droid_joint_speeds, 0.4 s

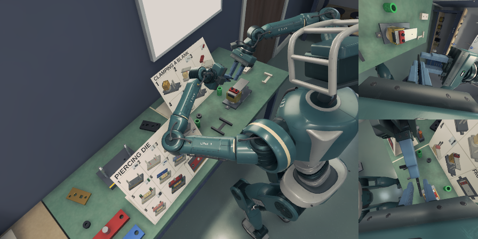R joints 115 34 -103 102 -52 57 149, 438 -8 1063, -1 57 -82, 100 1 0, 26. L joints 79 45 -65 107 -65 61 -123, 436 27 1070, -1 -82 -58, 0 -58 82, 5. Torso joints 358. Base. Camera -170 618 1814, 57 -28 -77, -56 -82 -12

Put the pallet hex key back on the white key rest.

[-0.02, -0.02, -0.01, -0.01, -0.01, -0.02, 0.00, 1.00, 0.00, 0.00, 0.00, 0.00, 0.00, 0.00, 0.00, 1.00, 0.000, 0.000, 0.000, 0.000]
